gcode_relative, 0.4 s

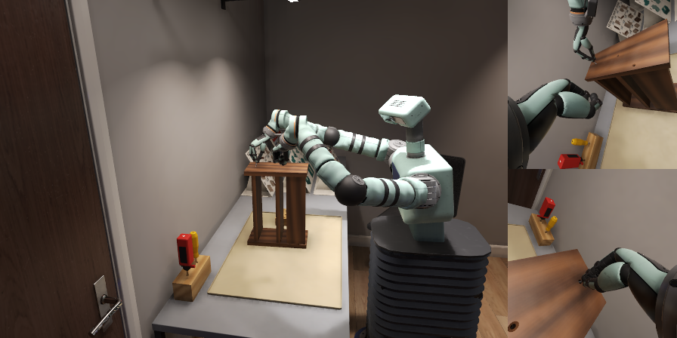R 676 -30 377, 7 3 -100, 91 42 7, 0, tips 12 36 104, 19 40 105, 5 42 105. L 548 164 407, 4 -3 -100, -77 64 -6, 0, tips 29 -54 86, 17 -35 53, 5 -33 53. Base. Camera 362 1445 821, 21 -93 -31, -98 -21 -4

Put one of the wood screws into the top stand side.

T1 G91 G1 X0.7 Y1.0 Z-3.4 A0.0 B0.0 C0.0 S9.7
T1 M100 (thumb) 0.1 -12.8 0.8
T1 M100 (index) 1.4 12.8 0.7
T1 M100 (middle) 0.3 12.4 1.0
